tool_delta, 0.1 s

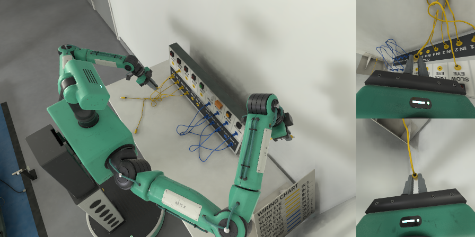R 390 740 440, 64 77 -5, 9 0 100, 13. L -134 1110 1000, 62 76 -17, 27 0 96, 13. Base. Camera 2127, 0 82 57, 100 0 0

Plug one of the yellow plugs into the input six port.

R504502497499500498487 L500500500500500500487 B500500500
